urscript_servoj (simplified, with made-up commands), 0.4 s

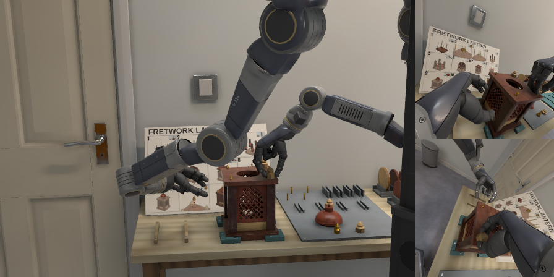R joints 10 2 -40 106 9 -71 -11, 389 9 186, 0 0 -100, 74 67 0, 18, tips 15 30 124, 24 62 125, 7 64 125, -9 41 58, -21 40 53. L joints 22 38 8 23 65 -93 -60, 501 165 144, -35 -80 -49, -84 51 -22, 51, tips 15 -14 125, 24 -80 126, 6 -80 126, -10 -40 66, -21 -39 59. Torso joints 772. Base. Camera -661 887 581, 82 -53 -21, -54 -84 -3
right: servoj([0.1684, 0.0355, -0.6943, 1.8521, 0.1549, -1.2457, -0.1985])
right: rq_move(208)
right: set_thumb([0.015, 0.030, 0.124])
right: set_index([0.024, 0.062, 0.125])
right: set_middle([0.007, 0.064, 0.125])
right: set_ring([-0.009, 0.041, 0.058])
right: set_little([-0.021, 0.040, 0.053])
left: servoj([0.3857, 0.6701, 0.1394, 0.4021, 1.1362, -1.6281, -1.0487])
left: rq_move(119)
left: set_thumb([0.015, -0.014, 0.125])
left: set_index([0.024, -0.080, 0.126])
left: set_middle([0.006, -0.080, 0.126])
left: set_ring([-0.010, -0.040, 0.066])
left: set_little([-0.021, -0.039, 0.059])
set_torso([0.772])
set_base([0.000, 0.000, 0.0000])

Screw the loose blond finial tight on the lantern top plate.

right: servoj([-0.0167, 0.0824, -0.8061, 1.8221, -0.3728, -1.4001, 0.7374])
right: rq_move(247)
right: set_thumb([0.017, 0.052, 0.117])
right: set_index([0.022, 0.053, 0.122])
right: set_middle([0.006, 0.054, 0.121])
right: set_ring([-0.010, 0.042, 0.057])
right: set_little([-0.021, 0.041, 0.051])
left: servoj([0.3853, 0.6706, 0.1393, 0.4012, 1.1362, -1.6272, -1.0488])
set_base([0.000, 0.000, -0.0001])
